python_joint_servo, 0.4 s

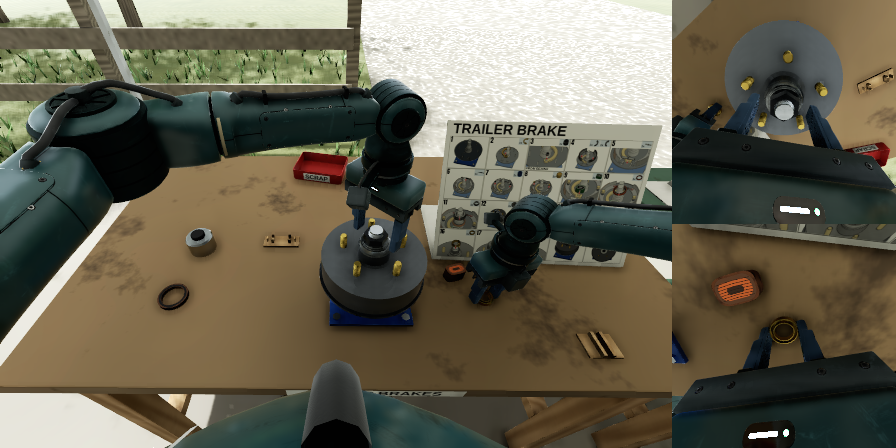R joints 83 56 -110 97 82 -65 29, 448 -301 814, 0 0 -100, 26 -97 0, 36. L joints 93 0 -94 74 94 -87 -150, 466 -69 975, 0 0 -100, 69 73 0, 66. Torso joints 405. Base. Head 0 44. Camera 111 0 1337, 72 0 -70, 0 -100 0
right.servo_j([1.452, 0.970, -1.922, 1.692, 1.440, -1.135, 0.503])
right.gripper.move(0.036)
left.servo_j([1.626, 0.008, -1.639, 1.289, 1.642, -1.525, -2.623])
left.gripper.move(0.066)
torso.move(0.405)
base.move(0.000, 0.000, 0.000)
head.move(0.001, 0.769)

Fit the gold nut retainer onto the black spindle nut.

right.servo_j([1.480, 0.985, -1.906, 1.714, 1.455, -1.173, 0.500])
right.gripper.move(0.025)
left.servo_j([1.681, 0.049, -1.590, 1.306, 1.680, -1.588, -2.544])
left.gripper.move(0.074)
